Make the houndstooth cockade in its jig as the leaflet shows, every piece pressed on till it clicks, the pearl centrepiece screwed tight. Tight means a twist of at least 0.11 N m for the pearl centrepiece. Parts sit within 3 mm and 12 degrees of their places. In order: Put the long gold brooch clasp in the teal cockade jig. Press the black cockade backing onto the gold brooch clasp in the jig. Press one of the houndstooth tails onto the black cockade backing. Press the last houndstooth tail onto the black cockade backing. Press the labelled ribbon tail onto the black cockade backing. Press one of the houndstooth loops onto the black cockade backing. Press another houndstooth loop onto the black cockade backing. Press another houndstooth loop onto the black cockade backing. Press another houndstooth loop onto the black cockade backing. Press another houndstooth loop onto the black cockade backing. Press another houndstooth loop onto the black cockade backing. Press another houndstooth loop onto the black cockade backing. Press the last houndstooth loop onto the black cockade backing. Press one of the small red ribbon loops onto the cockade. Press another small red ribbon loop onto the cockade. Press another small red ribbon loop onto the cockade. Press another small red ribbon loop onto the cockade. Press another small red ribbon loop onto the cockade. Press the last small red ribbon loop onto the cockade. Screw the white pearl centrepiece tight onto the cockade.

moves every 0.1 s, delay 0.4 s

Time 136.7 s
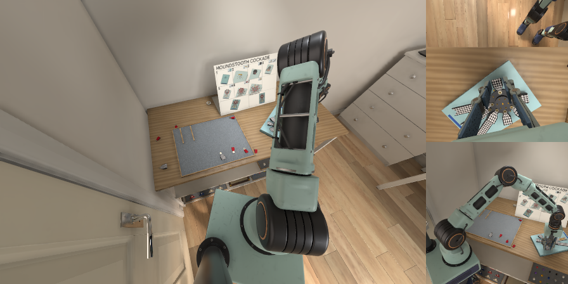C559 R610669371505600496416503446032e551547332

R446497478498503499500
R439499475498503499500e456480484
R438499475498503500500e458482481
R437500475498503500500e460483478
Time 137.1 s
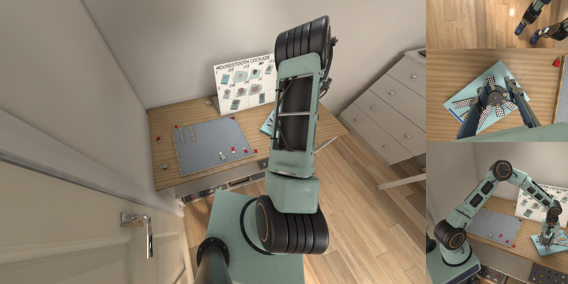C559 R603661368505600497416503446040e545539328

R438500475499503500500e463485477
R438500475499503501500
R436501474498503500500
R437501475498503500500
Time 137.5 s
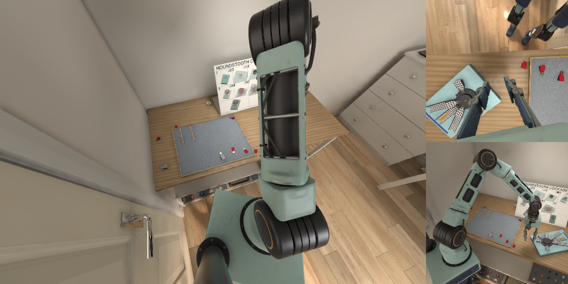C559 R577660358506600495413503450040e527529321

R439501476498502500500
R441501478498502500500
R444503479498503500500
R455509483
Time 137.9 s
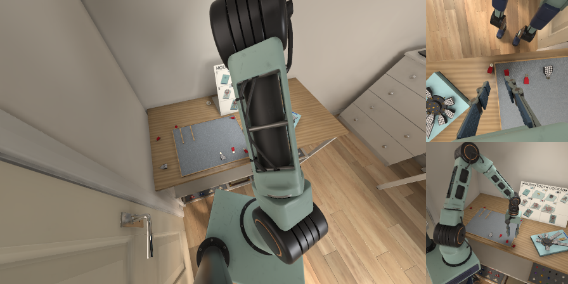C559 R549660347507600494411503454040e510523309

R468516487499501501500
R482519493499501501500
R492518497
R497511499
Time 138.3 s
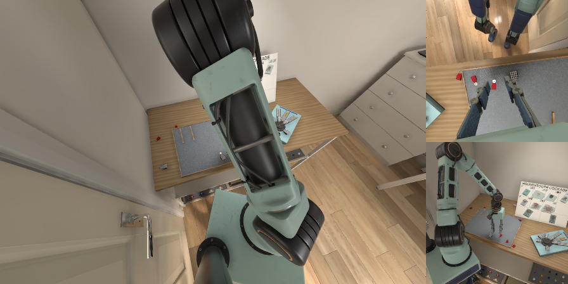C559 R523661337508599492409503458040e497521296

R499504500
hold
hold
hold
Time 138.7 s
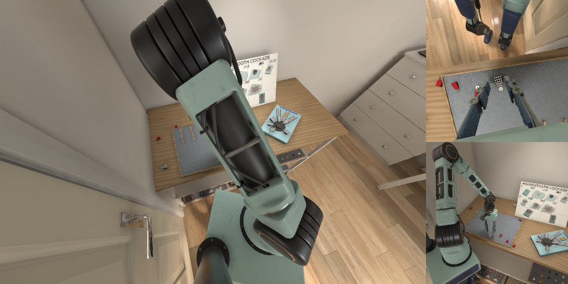C559 R514668333508599490409503459040e492525297

R500502500
R499504500
R499508500
R499511499
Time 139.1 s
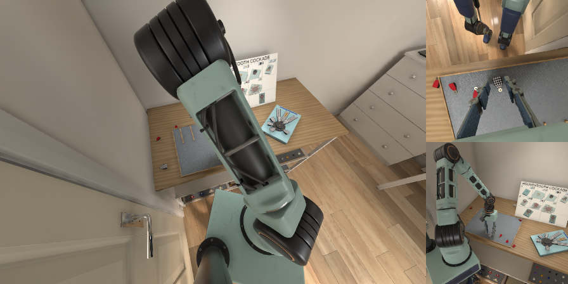C559 R514669333507599490409502459040e492525298

R500511499
R501509500
R501506500
hold
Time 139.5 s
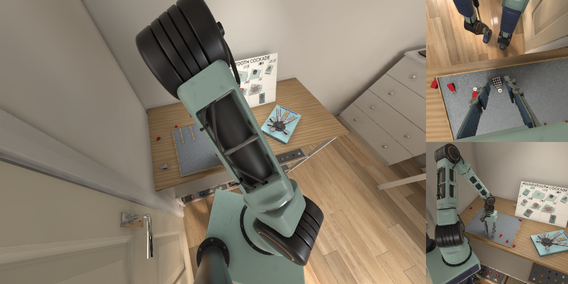C559 R513671333507599490409502459040e491526299

hold
R499500500501500500460
hold
hold
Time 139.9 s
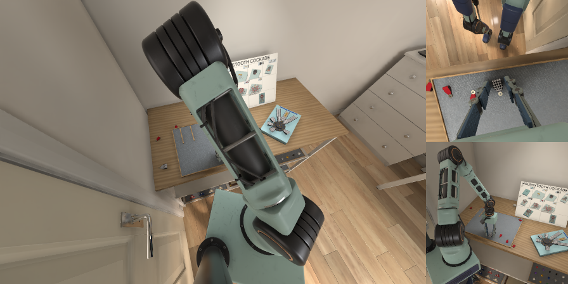C559 R513675332507599490409502459040e491529302

hold
hold
hold
R500499500
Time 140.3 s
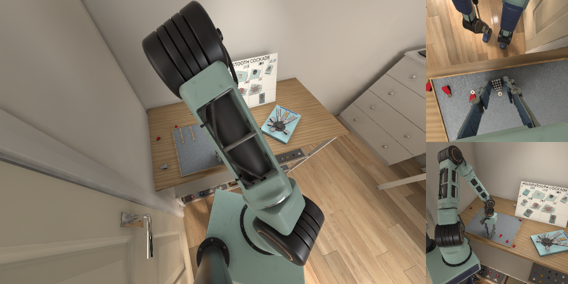C559 R513676332507599491409503459030e491529302

R500495500
R500491500
R500487500
R500486500
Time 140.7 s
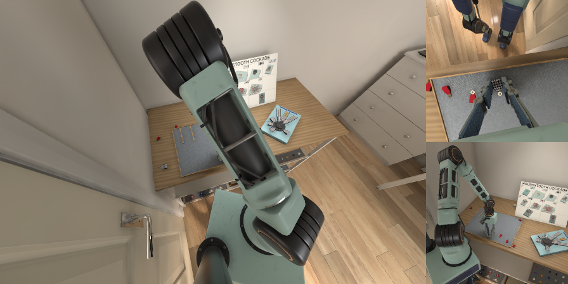C559 R513676332507599491409503459025e491529302

R500490500
hold
hold
hold
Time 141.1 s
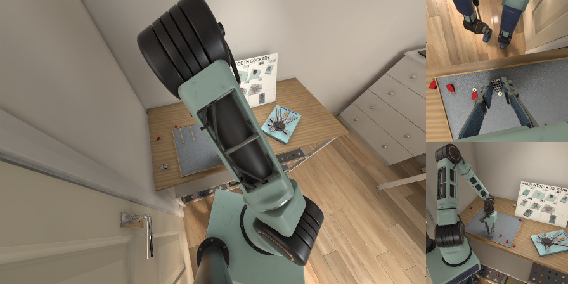C559 R513671332507599491409503459025e492526299

hold
R501497501
R504492502
R514485506500497500500
R525480512500493500500
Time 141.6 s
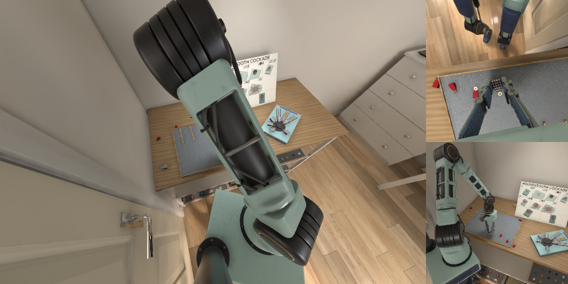C559 R513669332507599491409503459025e492525297

R539482519500490501500
R550488524500487500500
R558493528500485500500
R559497528501484500500
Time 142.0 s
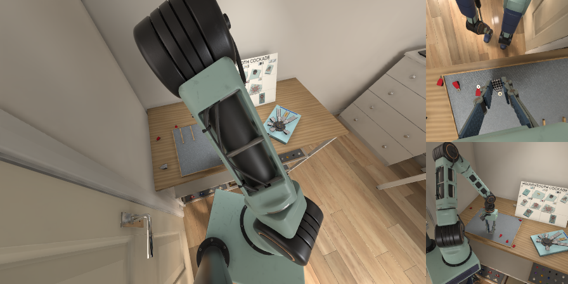C559 R516666334507599492410503457025e494523296

R561500528501484499500
R561501529501484499500
R560500530501484499500
R561500529501484499500
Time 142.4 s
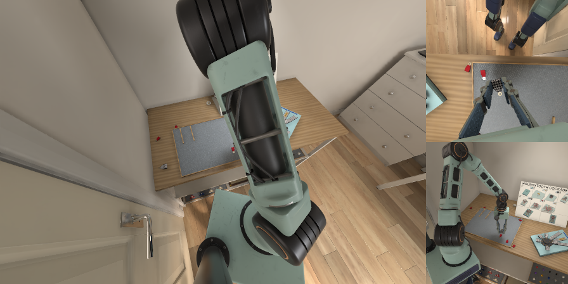C559 R537660344507599493419502441025e506521304

R563500529502484499500
R564499528502484500500
R563500527501484499500
R562501527501484499500
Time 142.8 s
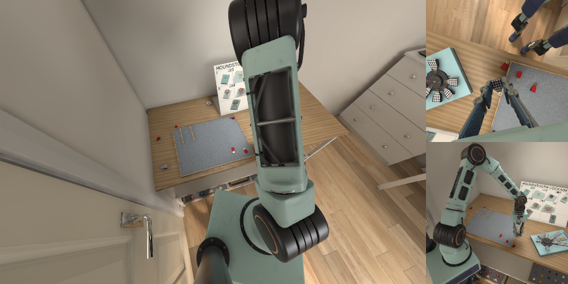C559 R564660356509599495437502423025e521525316

R556502526501485499500
R549503524501487499500
R537510519501490499500
R523517512501493499500
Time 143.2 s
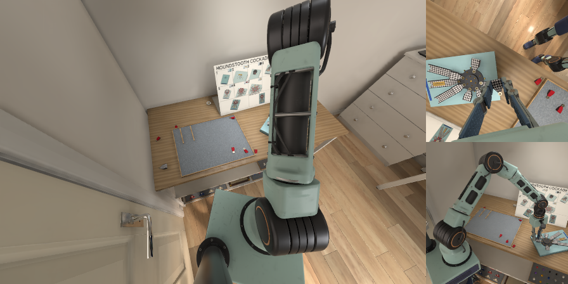C559 R592660369510599498458503410025e540533325

R511518506
R503514503
R500508501
hold
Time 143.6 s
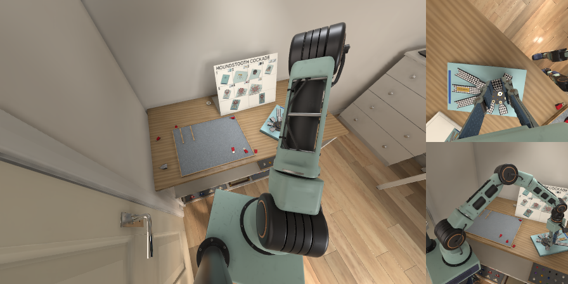C559 R614662379511599500476503403025e555543330

hold
hold
hold
hold
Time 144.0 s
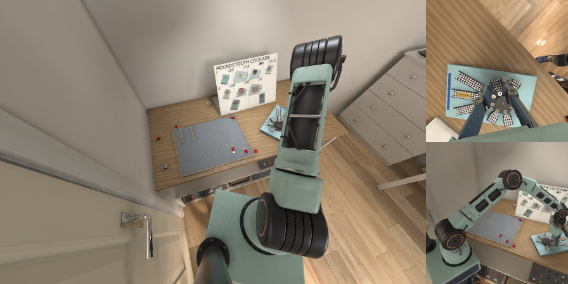C559 R617668381512599501479504402025e558548332

R500501499
R500503499
R499504500
R499506500
R500507500
R501506500
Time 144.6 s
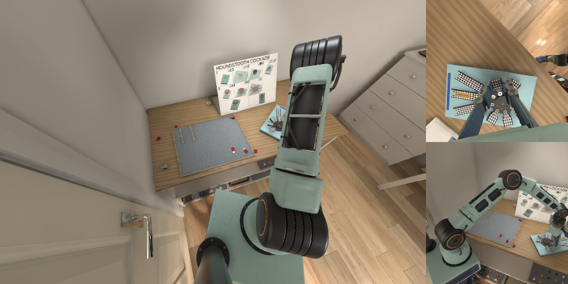C559 R617668381512599501479504402025e558548332

R500504500
hold
hold
R500500500
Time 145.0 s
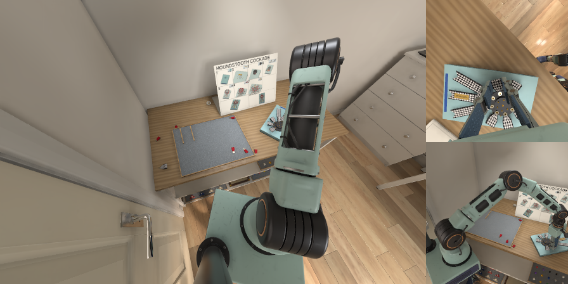C559 R617671381512599501479504402025e559549332

R500497500
R500496501
hold
R499499500
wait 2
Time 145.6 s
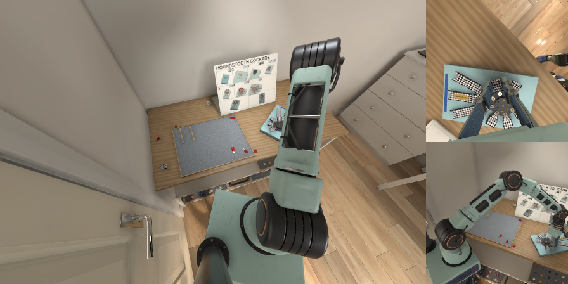C559 R617670380512599501479504402025e559549332

R500501500
R500502500
R499502500
R499502500500500500514
R499501500500500500507
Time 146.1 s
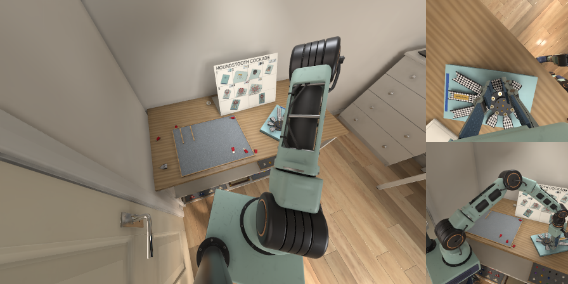C559 R617670381512599501479504402025e558549332

hold
hold
hold
hold
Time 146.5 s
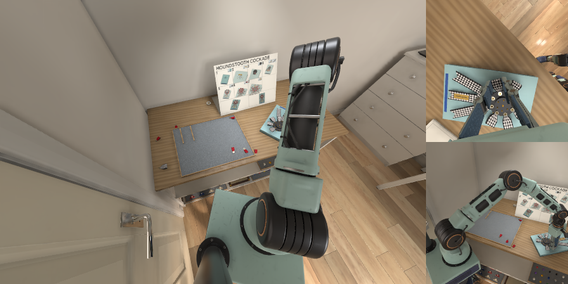C559 R617671381512599501479504402029e558549332

R501497500
R500492500
R499484500500500500505e494492497
R495478499500499500507e491486495
R484479495500499501500e487481492
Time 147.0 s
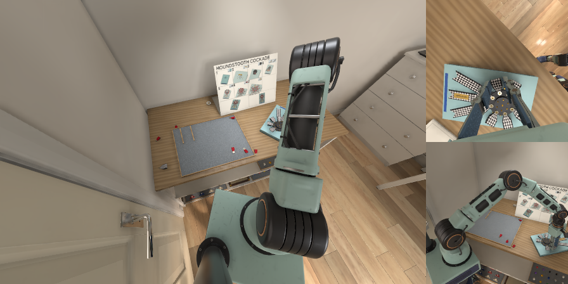C559 R617670381512599501479504402032e558549332

R472485491500498502500
R457493486499497502500
R444498481499496503500
R437501479499496503500
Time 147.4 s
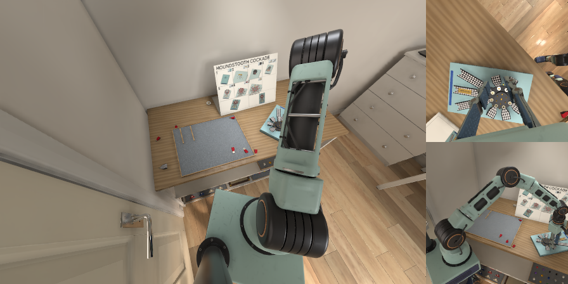C559 R616664380512599502480504402039e556545331

R436501479498496503500
R435500479498496504500
R435499478499495504500
R435499477499495504500
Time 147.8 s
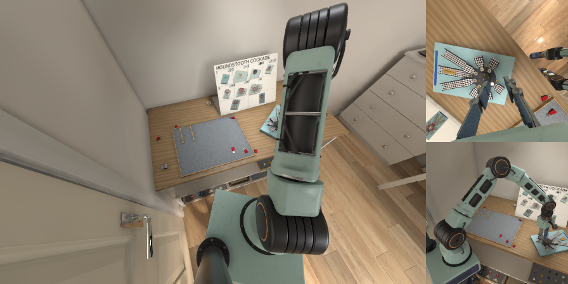C559 R594660373508600502485503401039e547534325

R435500478499495504500
R437499478499496504500
R436499477498496504500
R436499478499496504500
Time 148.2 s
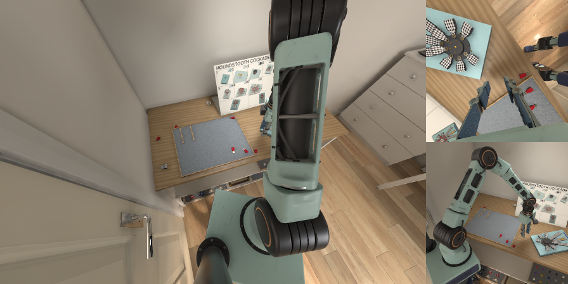C559 R566660363503600502491502400039e534525317

R436500479499495504500
R438500480499495504500
R436501480499495504500
R436500480500496504500
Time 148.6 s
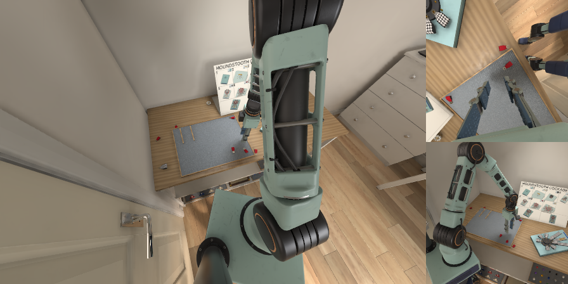C559 R538660354498600501498501400039e524518309

R435499479500496504500
R436500479500495504500
R436501481500495504500
R435502480500496504500
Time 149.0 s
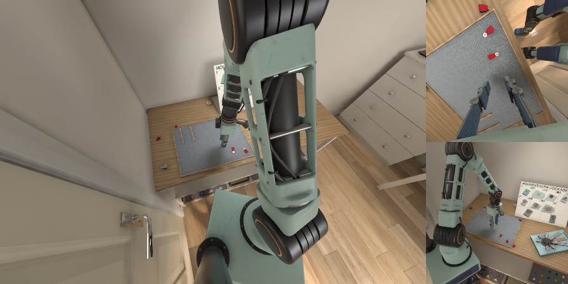C559 R509660344493600500505500400039e514516301

R436501479500496504500
R435501479500496504500
R434502478500495504500
R440505480500496504500
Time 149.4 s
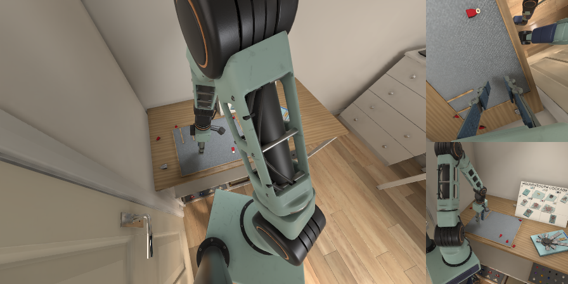C559 R485660337489599499511501401039e504515295

R446509483500496504500
R460516488501497503500
R476522492501499502500
R489521495
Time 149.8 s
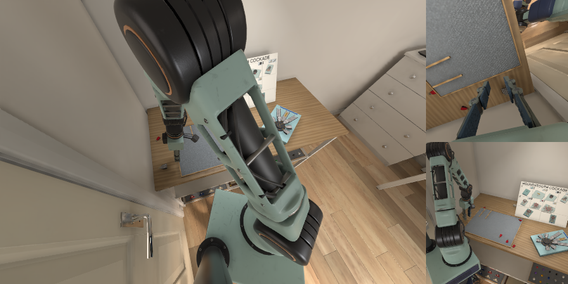C559 R456661327484599498518501402039e493519289

R498515499
R501507500
R501502499500500501500
hold
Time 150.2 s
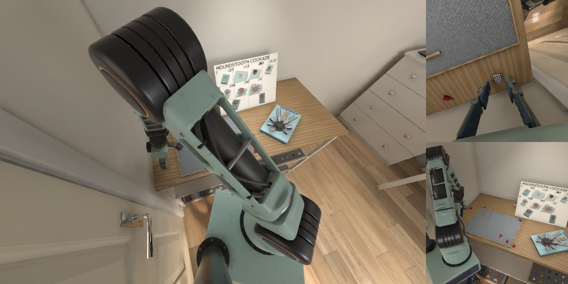C559 R437669320481598498522502402039e484526288

hold
hold
R500501500
R500503500
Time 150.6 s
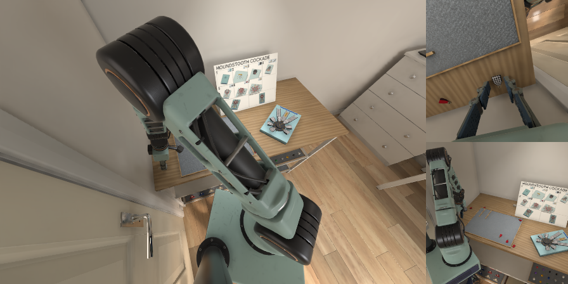C559 R437672320480598498522503402039e483528291

R499507499
R499510498
R500511499
R500508500
R500505500
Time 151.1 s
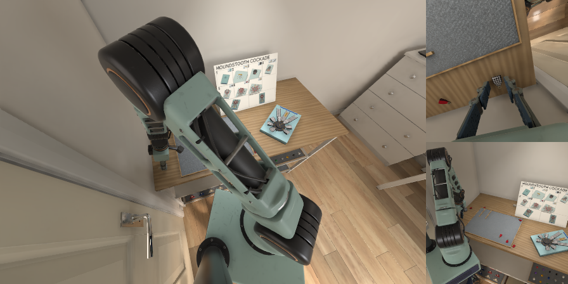C559 R437673320480598498522503402039e483528291

hold
hold
hold
R500500500500500500460
